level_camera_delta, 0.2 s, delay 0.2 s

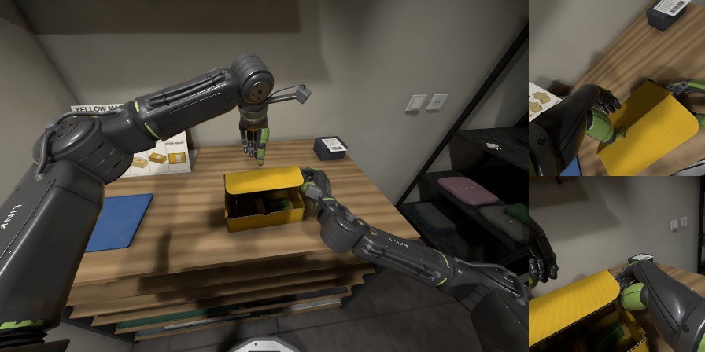R 100 365 414, -56 48 68, 59 -35 73, 9, tips 16 42 123, 22 70 126, 4 62 125, -12 60 122, -27 63 109. L -11 285 421, 0 98 -21, 3 -21 -98, 36, tips 15 -22 125, 21 -72 126, 4 -72 125, -13 -73 121, -28 -74 109. Base. Head 0 40. Camera 501, 0 64 77, 100 0 0

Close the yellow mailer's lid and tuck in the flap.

R500500500500500500497t499502499i500497500m500500500r500500500l500500500 L501503495500496500538t500523500i500477500m500477500r500482501l500481498 B500500500
